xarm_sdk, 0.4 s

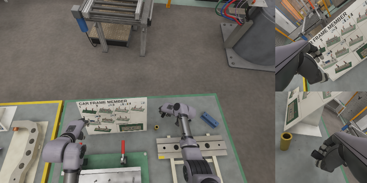R 490 -190 67, -1 1 -100, 56 83 1, 16, tips 15 31 124, 22 62 125, 5 63 125, -12 43 55, -28 40 51. L 341 281 262, 0 0 -100, -100 0 0, 44, tips 15 -17 124, 23 -76 125, 5 -76 125, -11 -40 66, -27 -37 59. Base. Head 0 64. Camera 222 0 985, 44 0 -90, 0 -100 0
right.set_servo_cartesian([490.5, -190.3, 66.8, 179.7, -0.7, 145.9])
right.set_gripper_position(142)
right.move_thumb(15.2, 31.3, 123.8)
right.move_index(21.8, 62.1, 125.0)
right.move_middle(5.0, 62.6, 124.9)
right.move_ring(-11.8, 43.4, 55.5)
right.move_little(-27.7, 40.0, 50.5)
left.set_servo_cartesian([340.8, 281.0, 262.1, -179.9, -0.3, -90.1])
left.set_gripper_position(387)
left.move_thumb(14.7, -17.4, 124.4)
left.move_index(23.1, -76.3, 125.5)
left.move_middle(5.0, -75.9, 125.0)
left.move_ring(-11.3, -40.2, 65.8)
left.move_little(-27.0, -37.4, 59.4)
base.move(0.0, 0.0, 0.0)
head.move(-0.1, 63.9)

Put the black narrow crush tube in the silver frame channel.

right.set_servo_cartesian([488.9, -190.2, 119.1, 174.3, -12.4, 140.5])
right.set_gripper_position(8)
right.move_thumb(17.3, 47.1, 118.9)
right.move_index(20.8, 53.4, 121.9)
right.move_middle(5.0, 56.2, 121.9)
right.move_ring(-11.6, 42.8, 55.8)
right.move_little(-27.4, 39.6, 50.9)
left.set_servo_cartesian([341.1, 280.9, 262.1, -179.9, -0.2, -90.1])
left.set_gripper_position(388)
left.move_thumb(14.8, -17.1, 124.7)
left.move_middle(5.0, -75.7, 124.9)
left.move_ring(-11.4, -40.2, 65.9)
left.move_little(-27.3, -37.6, 59.2)
base.move(-0.1, 0.0, 0.0)
head.move(0.1, 64.0)
